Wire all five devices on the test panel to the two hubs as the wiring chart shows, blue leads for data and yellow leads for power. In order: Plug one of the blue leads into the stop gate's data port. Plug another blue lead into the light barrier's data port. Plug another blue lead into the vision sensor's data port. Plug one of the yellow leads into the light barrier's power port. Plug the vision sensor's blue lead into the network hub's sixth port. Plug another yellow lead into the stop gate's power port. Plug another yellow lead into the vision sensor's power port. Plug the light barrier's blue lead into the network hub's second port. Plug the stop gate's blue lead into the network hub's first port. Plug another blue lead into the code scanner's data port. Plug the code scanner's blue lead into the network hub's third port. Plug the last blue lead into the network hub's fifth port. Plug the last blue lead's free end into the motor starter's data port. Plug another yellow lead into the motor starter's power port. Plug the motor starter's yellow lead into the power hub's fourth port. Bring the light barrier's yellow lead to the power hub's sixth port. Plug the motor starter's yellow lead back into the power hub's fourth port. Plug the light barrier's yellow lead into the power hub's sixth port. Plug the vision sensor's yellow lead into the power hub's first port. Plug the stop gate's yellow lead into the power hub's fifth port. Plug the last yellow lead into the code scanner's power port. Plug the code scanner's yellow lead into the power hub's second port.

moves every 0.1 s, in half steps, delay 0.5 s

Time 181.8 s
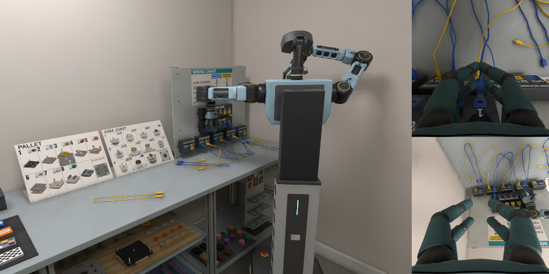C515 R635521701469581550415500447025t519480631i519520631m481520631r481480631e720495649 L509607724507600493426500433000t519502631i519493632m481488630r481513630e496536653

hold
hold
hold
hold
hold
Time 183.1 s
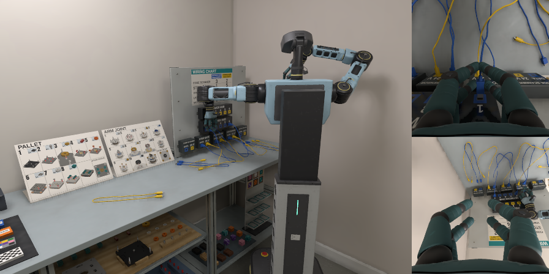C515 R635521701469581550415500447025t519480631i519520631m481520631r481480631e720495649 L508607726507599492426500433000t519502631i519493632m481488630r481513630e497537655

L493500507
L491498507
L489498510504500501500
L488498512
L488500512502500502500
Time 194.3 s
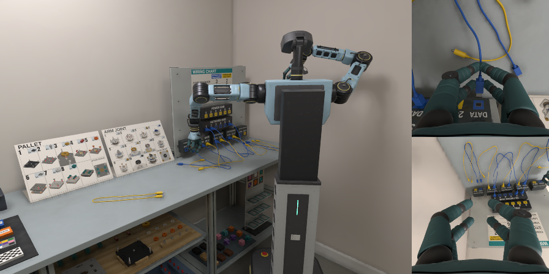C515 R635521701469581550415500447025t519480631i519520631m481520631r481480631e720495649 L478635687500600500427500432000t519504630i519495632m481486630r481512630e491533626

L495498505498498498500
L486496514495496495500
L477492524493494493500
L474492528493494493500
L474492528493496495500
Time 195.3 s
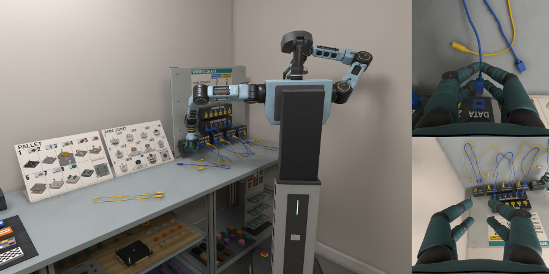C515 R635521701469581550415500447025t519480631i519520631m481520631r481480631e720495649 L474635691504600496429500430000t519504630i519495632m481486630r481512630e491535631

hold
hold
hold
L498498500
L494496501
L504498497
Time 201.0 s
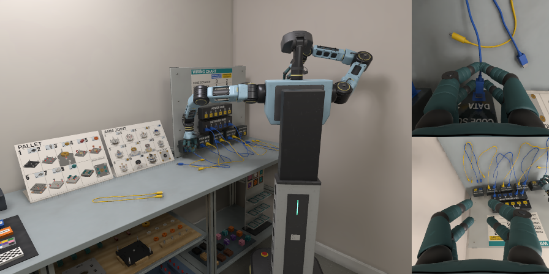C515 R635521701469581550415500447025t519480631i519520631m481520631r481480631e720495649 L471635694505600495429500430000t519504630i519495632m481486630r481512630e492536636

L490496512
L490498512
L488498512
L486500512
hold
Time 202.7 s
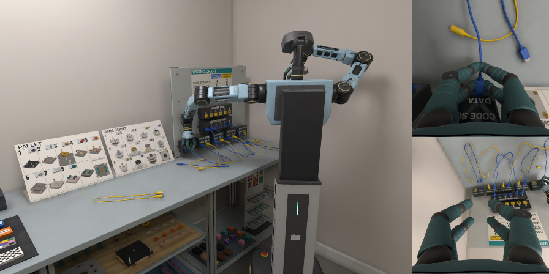C515 R635521701469581550415500447025t519480631i519520631m481520631r481480631e720495649 L469635697505600494429500430000t519504630i519495632m481486630r481512630e492538640

hold
L500498498
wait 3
L500498500t500477486i500537471m500535477r500465476
L495496505502500502500t500489493i500523484m500524488r500477487
L491496507t500507500i500498497m500504498r500497498
Lt500516501i500486499m500494500r500508500
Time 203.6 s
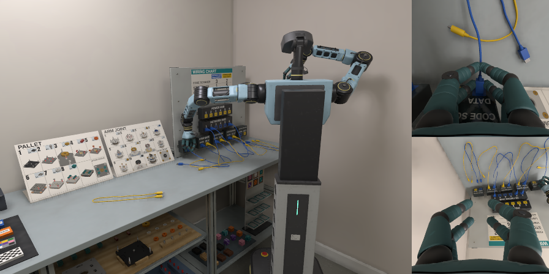C515 R635521701469581550415500447025t519480631i519520631m481520631r481480631e720495649 L469635697506600494429500430000t519504630i519495632m481486630r481512630e492538640

Li500484501m500493501r500509501
Li500488501m500494501r500509501
Lr500504501
Li500498500m500497500r500501500
hold
Lr500499500
L503490495
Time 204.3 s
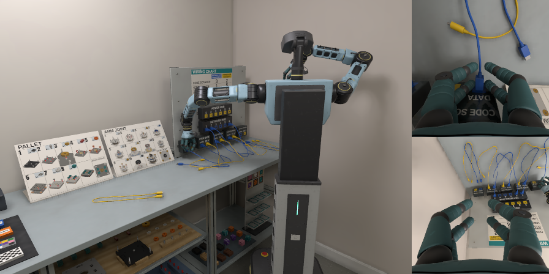C515 R635521701469581550415500447025t519480631i519520631m481520631r481480631e720495649 L468635698505600495428500430015t519517631i519485631m481482631r481517631e493538641

L508472489500498500500m500499500
L514454473500494500500m500501500
L517442453500484502500
L510450434500470502500m500502500
L493478420500452502500
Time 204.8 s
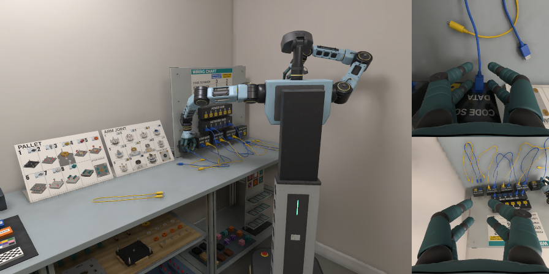C515 R635521701469581550415500447025t519480631i519520631m481520631r481480631e720495649 L467635698505600495428500430024t519520631i519480631m481478631r481521631e492538640

L478510414500440500500
L469530418500436500500
L468538426502440502500
L472544438500448502500
L480550451500460502500
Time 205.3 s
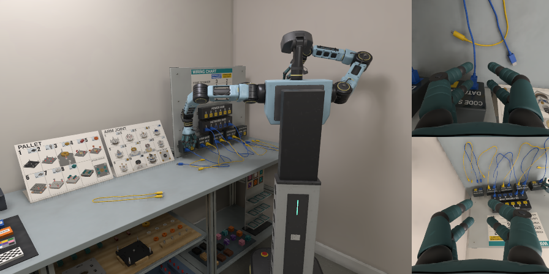C515 R635521701469581550415500447025t519480631i519520631m481520631r481480631e720495649 L469626690504600496437500423024t519520631i519480631m481479631r481520631e491533630

L488550465500474502500
L495544481
L501528492
L501512496500498500500
hold
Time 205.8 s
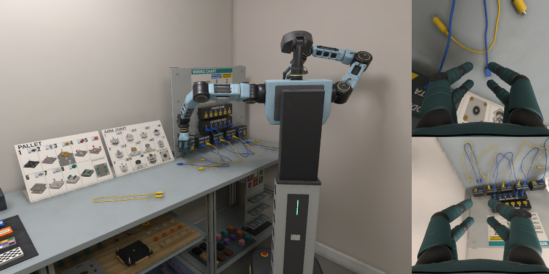C515 R634521701469581550415500447025t519480631i519520631m481520631r481480631e720496649 L462634674504600499476500403024t519520631i519480631m481479631r481520631e492531622

hold
hold
L498514498
L495530497500498498500
L495542495
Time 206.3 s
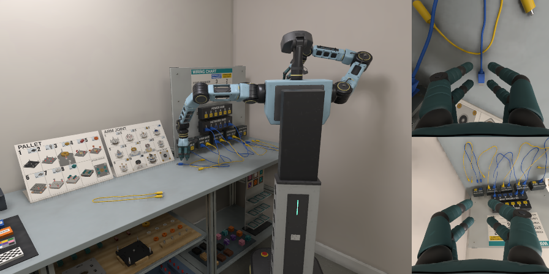C515 R635521701469581550415500447025t519480631i519520631m481520631r481480631e720496649 L462640672504600499482500402024t519520631i519480631m481479631r481520631e491532625

L495542495500496500500
L497534494
L499524496
hold
hold
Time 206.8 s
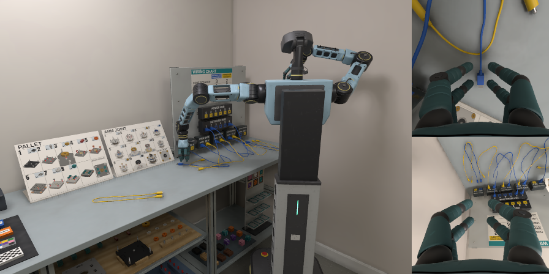C515 R635521701469581550415500447025t519480631i519520631m481520631r481480631e720496649 L461643672505600499483500401024t519520631i519480631m481479631r481520631e491533627

L502500498
hold
hold
hold
Lt500496500i500505500m500505500r500495500
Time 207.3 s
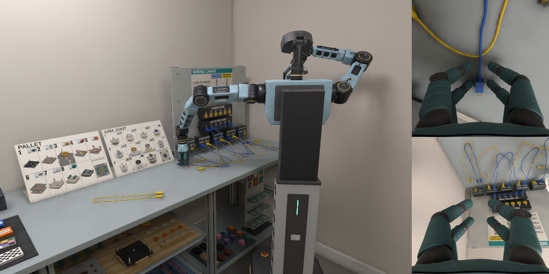C515 R635521701469581550415500447025t519480631i519520631m481520631r481480631e720496649 L460649671505600499485500401024t519520631i519480631m481479631r481520631e491536632

hold
Lt500496500m500505500r500495500
Lt500496500i500505500m500505500r500495500
Lt500496500i500505500m500505500r500495500
Lt500496500i500505500m500501500r500499500
Lt500496500i500505500m500500499
Lt500496500i500505500m500500499
Lt500496500i500505500
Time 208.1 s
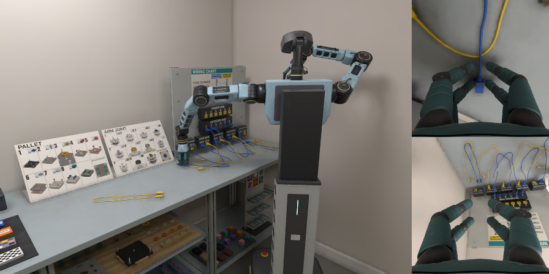C515 R635521701469581550415500447025t519480631i519520631m481520631r481480631e720496649 L460650671505600499485500401015t519516631i519484631m481484631r481515631e491536632

Lt500496500i500505500
Lt500495500i500505500
Lt500495500i500506500
Lt500494499i500507499
Lt500492499
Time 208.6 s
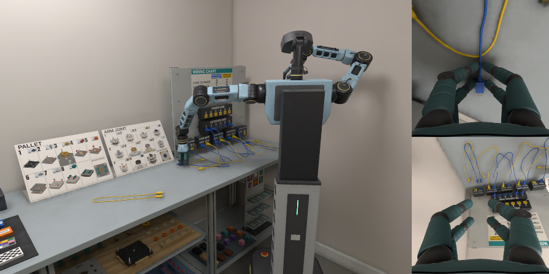C515 R635521701469581550415500447025t519480631i519520631m481520631r481480631e720496649 L460650671505600499485500401003t519510631i519491631m481484631r481515632e491536632

Lt500487494i500519490m500516494r500483493
Lt500477486i500533477m500531484r500468482
Lt500470479i500543464m500540473r500459471
Li500542465
hold
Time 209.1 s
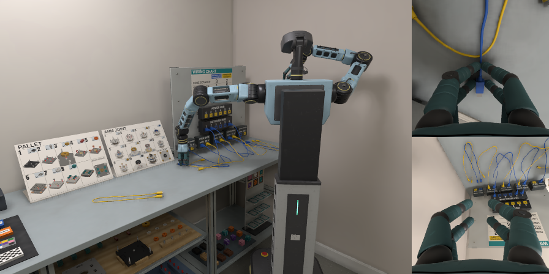C515 R635521701469581550415500447025t519480631i519520631m481520631r481480631e720496649 L460649671505600499485500401000t519508633i519493633m481484631r481515632e491536632

hold
Lr500461472
hold
hold
L504478499502502500500
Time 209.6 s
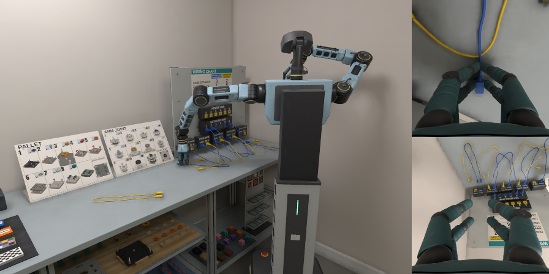C515 R635521701469581550415500447025t519480631i519520631m481520631r481480631e720496649 L460650671505600499485500401000t519505632i519494633m481487631r481512631e491536632

L508454501e498484460
L519424507502504500500e501474443
L531404515500508500500e504468437
L551388526500512500500e507464440
L568378536500518500500e509464444
L584378547500522502500e509470456
L596380556500524502500
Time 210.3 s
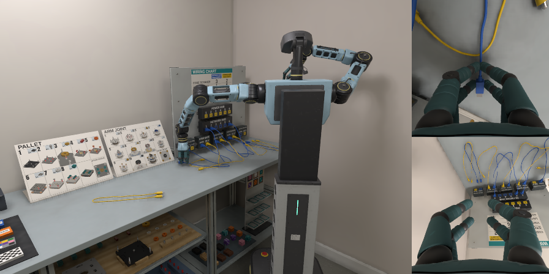C515 R634521702469581550415500447025t519480631i519520631m481520631r481480631e720496649 L461645672505600500484500401000t519505632i519494633m481487631r481512631e491535629

L605388562500526502500i500541466
L612394565500526500500
L616402571500526500500
L621412574500526500500
L624422580500526500500
